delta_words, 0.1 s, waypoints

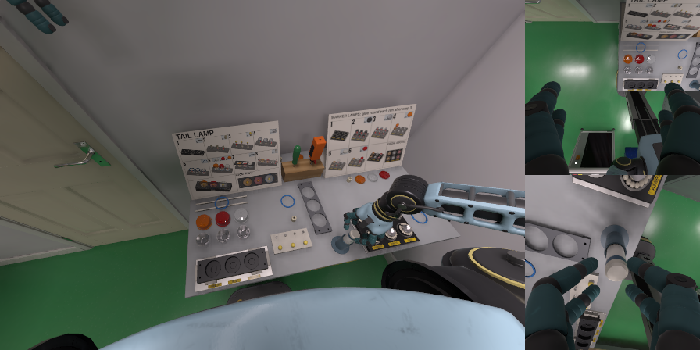R 302 559 184, -9 100 -4, 46 0 -89, 31, tips 19 -23 131, 19 24 131, -19 24 131, -19 -24 131. L -360 67 304, 0 100 0, 98 0 18, 112, tips 19 66 131, 19 -66 131, -19 -66 131, -19 66 131. Base. Head -10 54. Camera 714, 0 81 59, 100 0 0

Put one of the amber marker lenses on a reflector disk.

R left 10 up 20 away 40 cw 30 tipright 2 close 1t499500500i500500500m500500500r500500500 L right 0 tipaway 0 B500501500 E502496
